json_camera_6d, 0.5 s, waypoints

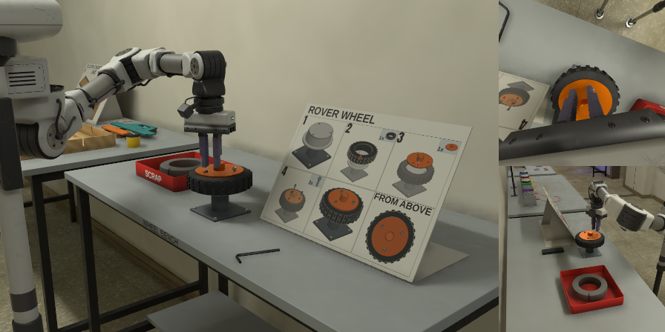R -90 -9 1226, 1 97 26, -94 -8 34, 19. Base. Camera 438, 0 -97 -25
{"arm": {"position": [-0.090, -0.009, 1.226], "rotation": [-0.349, 0.244, -0.905, -0.937, -0.078, 0.340], "gripper": 0.019}, "base": [0.000, 0.000, 0.000]}

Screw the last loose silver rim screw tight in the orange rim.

{"arm": {"position": [-0.067, -0.008, 1.221], "rotation": [0.700, 0.170, -0.694, -0.714, 0.190, -0.674], "gripper": 0.019}, "base": [0.000, 0.000, 0.000]}
